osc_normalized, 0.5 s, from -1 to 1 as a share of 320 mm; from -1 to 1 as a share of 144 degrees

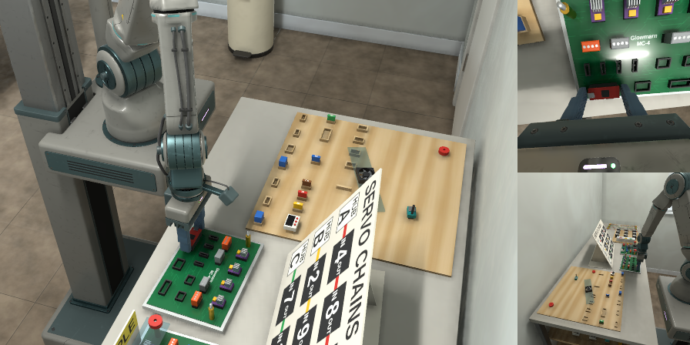R 286 -255 887, 0 0 -100, -7 -100 0, 54. Base. Camera 653 -1046 1835, -21 71 -67, 96 28 0

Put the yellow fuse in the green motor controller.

[0.003, 0.000, 0.026, 0.000, 0.000, 0.000, 0.02, 0.000, 0.000, 0.000]
